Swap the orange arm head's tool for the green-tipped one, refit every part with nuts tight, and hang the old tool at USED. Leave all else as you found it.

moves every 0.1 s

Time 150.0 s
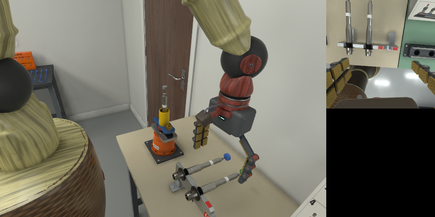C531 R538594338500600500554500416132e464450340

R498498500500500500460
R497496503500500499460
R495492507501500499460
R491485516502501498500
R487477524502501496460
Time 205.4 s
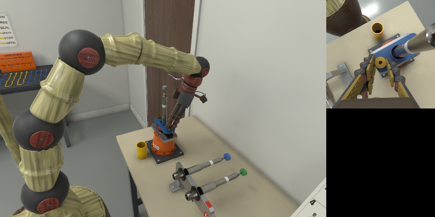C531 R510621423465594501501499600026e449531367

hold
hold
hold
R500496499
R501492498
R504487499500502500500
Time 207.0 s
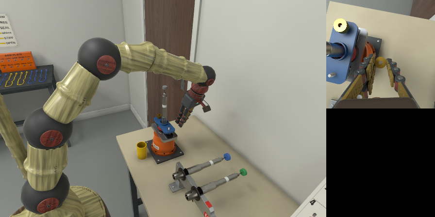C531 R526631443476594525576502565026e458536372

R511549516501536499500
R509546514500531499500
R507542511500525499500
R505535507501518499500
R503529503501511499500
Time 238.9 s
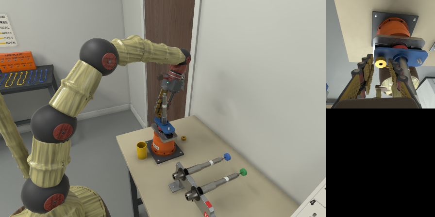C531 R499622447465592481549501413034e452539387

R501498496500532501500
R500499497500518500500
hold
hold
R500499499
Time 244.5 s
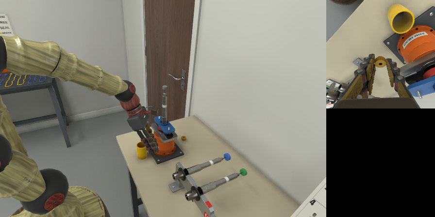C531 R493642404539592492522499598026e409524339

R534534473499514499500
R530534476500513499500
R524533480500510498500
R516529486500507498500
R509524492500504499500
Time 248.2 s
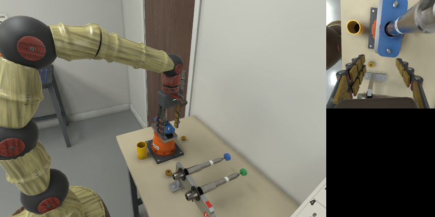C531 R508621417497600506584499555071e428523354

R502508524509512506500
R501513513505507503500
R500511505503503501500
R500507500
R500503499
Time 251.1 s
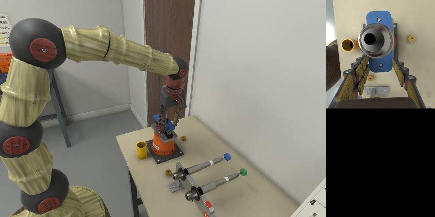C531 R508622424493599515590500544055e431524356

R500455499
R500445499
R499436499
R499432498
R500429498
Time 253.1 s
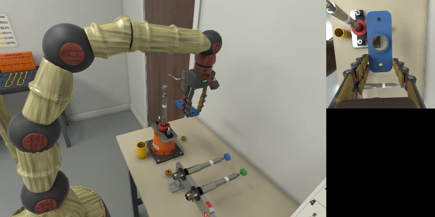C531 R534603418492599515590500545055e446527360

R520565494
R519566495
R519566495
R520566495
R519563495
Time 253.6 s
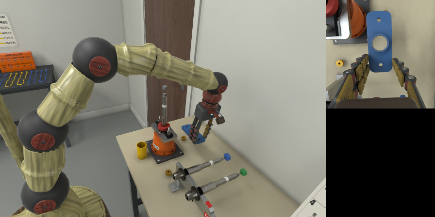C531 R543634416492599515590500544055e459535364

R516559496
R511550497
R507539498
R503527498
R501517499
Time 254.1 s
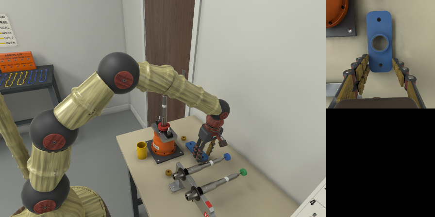C531 R550662414493599515590500544055e470544367

R499509500
R499504500
R499501500
hold
hold
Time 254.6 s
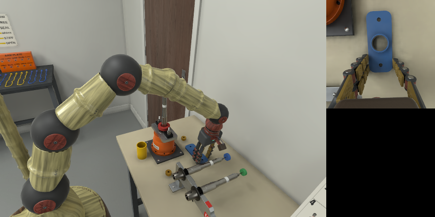C531 R550665415493599515590500544055e471545368

R500498499
hold
R499499499500500499517
hold
hold
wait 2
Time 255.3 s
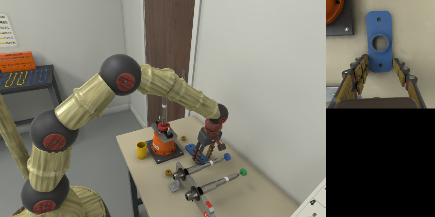C531 R550666414494599515590499544061e471545368

hold
hold
hold
R500496499
R500494499
R498488499
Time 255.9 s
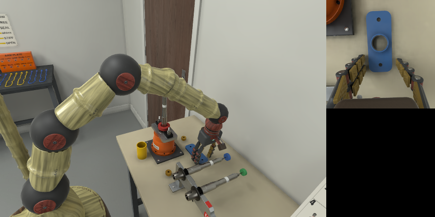C531 R550665414494599515590499544072e470545368

R494481499501500501500
R487472499502500501500
R479466498503500502500
R471462498504500502500
R465460498505500503500
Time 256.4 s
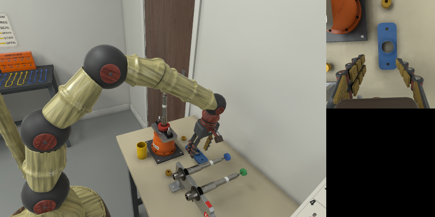C531 R543651414492598519590499544072e461537363

R461461497505500503500
R460461497505500503500
R459462498505499504500
R460462499505499504500
R462465504505500504500
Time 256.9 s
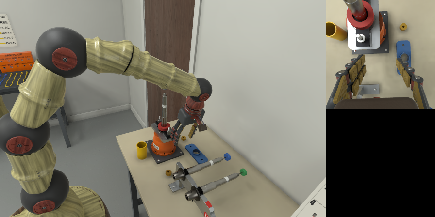C531 R523632414488595528590498544072e441527355

R464470511506500504500
R467479521506499504500
R473488530505499504500
R478498534504500504500
R484506531504500503500
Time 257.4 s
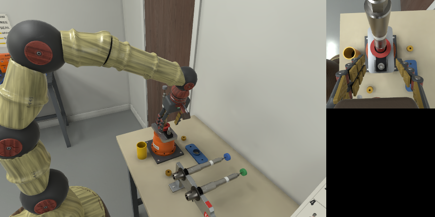C531 R507623426483592536590499544072e432525353

R488511523504500502500
R493512512
R497510505
R499507500
R500504499
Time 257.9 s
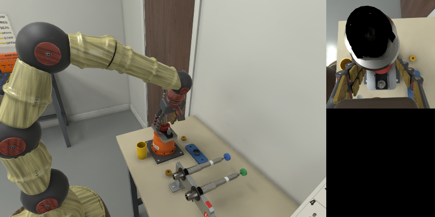C531 R504629433482590539590499544072e434526356

hold
hold
hold
R500498499500500500472
hold
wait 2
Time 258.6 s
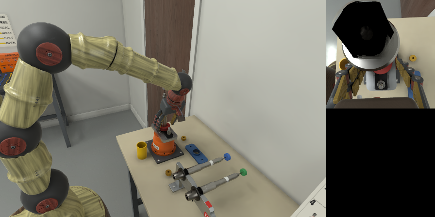C531 R504629433482590539590499544072e434526356

hold
hold
hold
hold
hold
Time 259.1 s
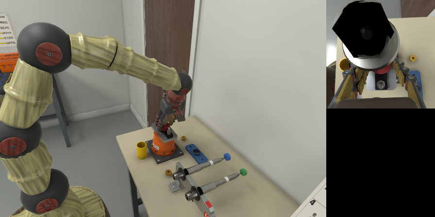C531 R504629433482590539590499544056e434526356

hold
hold
hold
R499498499
R499496499
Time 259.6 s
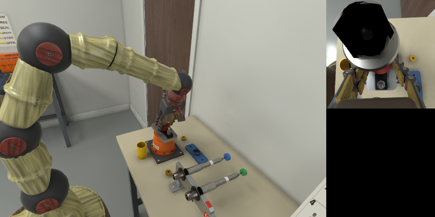C531 R504629433482590539590499544055e434526356

R499489498
R500479498
R500466498
R500453499
R499441499
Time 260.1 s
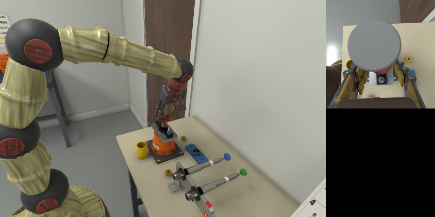C531 R504614433482590539590499544055e431524354

R499434499
R500430498
R500429498
R499431497
R498435496
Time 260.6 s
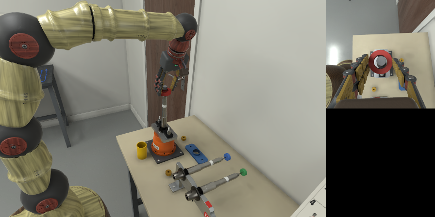C531 R504579432482591538590499544055e426521351

R494448488501502501500
R488467478501505500500
R482492468501508500500
R478515462500510500500
R480536463499512501500
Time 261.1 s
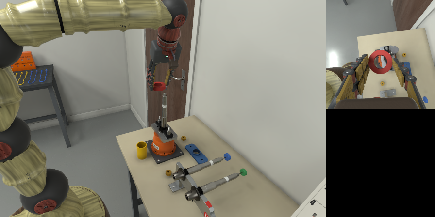C531 R497571421486590542594498535055e414519343

R484550469499513501500
R488558476499513500500
R491564481499513500500
R491565484499513500500
R492566485499513500500
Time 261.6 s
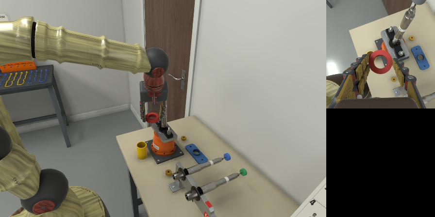C531 R490605409496590544600500510055e401521337

R492566484499513499500e493503497
R492566484500513499500e496503499
R492565484500513500500e501503501
R491566484500513500500e506505504
R492563486499512500500
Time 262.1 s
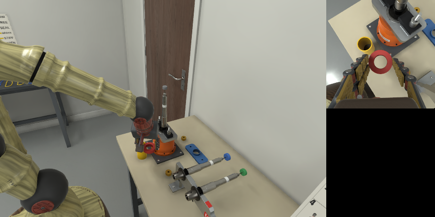C531 R486640401506590543599500487055e400523337

R494559487499510499500
R496549490500508499500
R497539493500505500500
R498527496500503500500
R499518498
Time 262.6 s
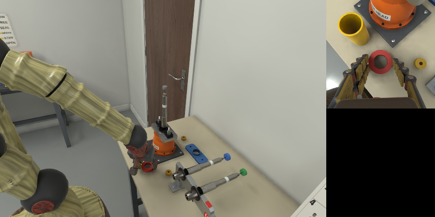C531 R485662398510590542597500476055e409526341

R499510499
R500504499
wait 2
R500501499500500500514
R500501499500500500512
hold
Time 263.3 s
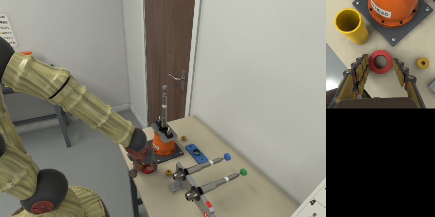C531 R485664398510590542597500476055e410527341

hold
hold
R499500499
hold
hold
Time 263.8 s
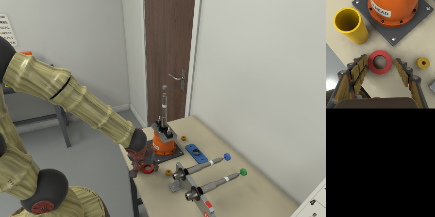C531 R485665398510590542597500476067e411527341

hold
R500496499
R500492499
R500484499
R499478499
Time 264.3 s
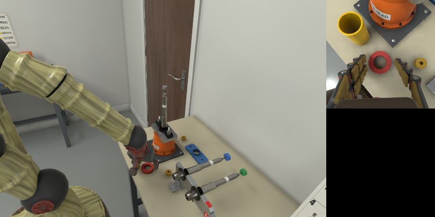C531 R485661398510590542597500476067e409527340

R499478499
R499484499
R500491499
hold
hold
hold
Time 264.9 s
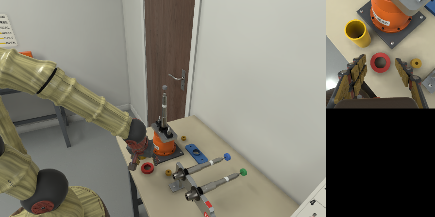C531 R485655398510590542597500476067e404525339

hold
hold
R500498500
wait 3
R503494500499498500476
R508489501498495500500
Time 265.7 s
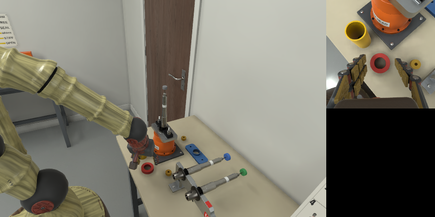C531 R486654398510591541598500478067e404525339

R517480503497492500500
R524472505495488501500
R530463507494485501500
R534459509493483500500
R536457510493482499500
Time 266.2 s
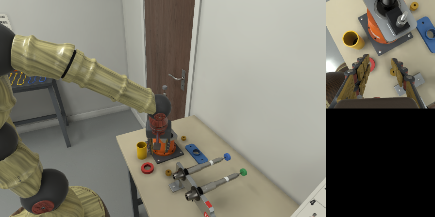C531 R498640401501594535600500499051e414523343

R534459511492481499500
R527465517492481499500
R519472525493482498500
R508483533494483498500
R500494537495484498500
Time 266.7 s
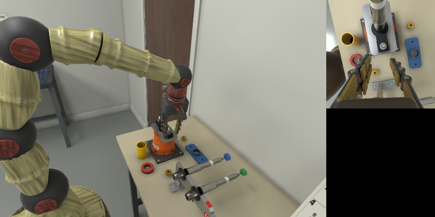C531 R510624414493598519594500534043e427523351

R496506533496487498500
R495514524497491498500
R496517512
R498515503
R500510499
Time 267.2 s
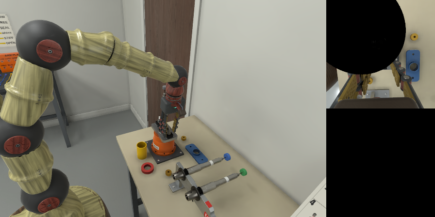C531 R509632423493599514590500544043e433525357

R500505498
R500502499
hold
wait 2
R499498498500499500474
hold
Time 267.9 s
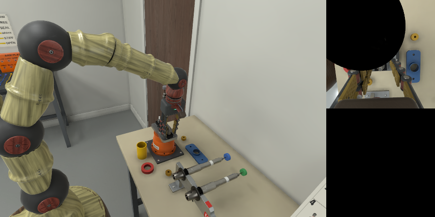C531 R509633423493599515590500544043e433525357

hold
hold
hold
hold
hold
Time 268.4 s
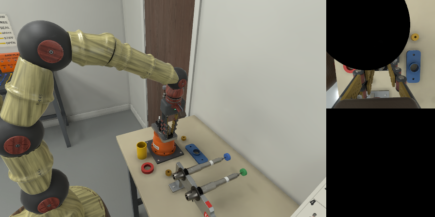C531 R509633423493599515590500544029e433525357

hold
hold
hold
R500497499
R500495499
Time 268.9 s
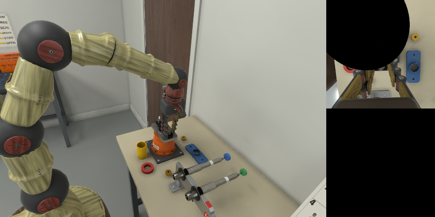C531 R509633423493599514590500544029e433525357

R500490499
R500484498
R500476498
R500469498
R498463497500502500500
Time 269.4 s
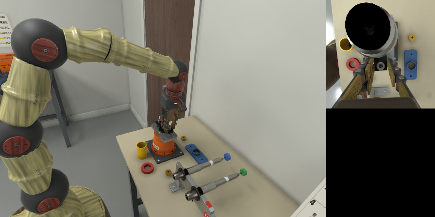C531 R509624423493599515590499544029e431524356

R494461493500504500500
R486463485500509500500
R477468475501516500500
R468476466501523500500
R460485459500528501500
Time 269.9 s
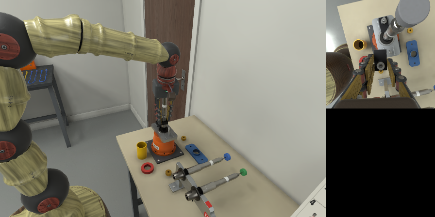C531 R500608414497599517597499524029e416520345

R458497463499531501500
R460507474499533501500
R466518493499534501500
R471528512500533501500
R475536527500533501500
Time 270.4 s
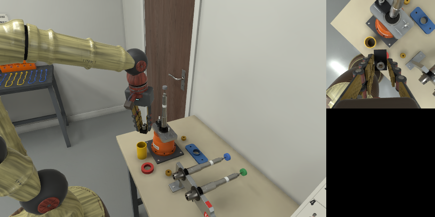C531 R481614406506599515594499466029e399522331

R477542537501534501500
R477544542501534501500
R477545543502533501500
R478544541502532500500
R479545539502531500500
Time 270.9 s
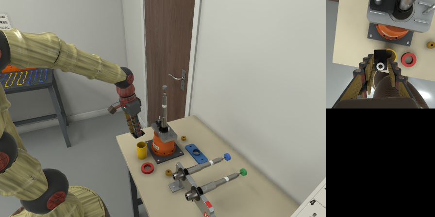C531 R470637427513599509559499419029e411522342

R482544534502527500500
R486544527502522501500
R491539517502514501500
R495532508501507500500
R498523501501503500500
